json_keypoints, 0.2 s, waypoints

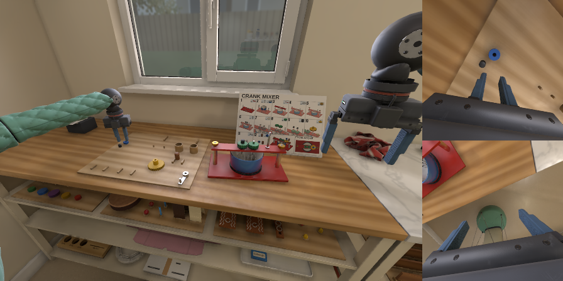R 556 -147 261, 0 0 -100, 0 -100 0, 110. L 679 738 62, 0 -1 -100, 53 -85 1, 28. Base. Camera 144 37 461, 82 33 -48, 37 -93 0
{"right": {"points": [556.6, -146.3, 381.2, 556.4, -81.6, 261.1, 556.4, -211.6, 261.4]}, "left": {"points": [679.0, 739.1, 182.2, 691.8, 717.9, 62.3, 666.4, 758.4, 62.0]}, "base": [0.0, 0.0, 0.000]}

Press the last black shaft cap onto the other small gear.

{"right": {"points": [556.5, -146.3, 381.3, 556.3, -81.6, 261.2, 556.3, -211.6, 261.5]}, "left": {"points": [676.0, 764.4, 175.9, 687.7, 743.6, 55.9, 663.3, 784.8, 55.9]}}
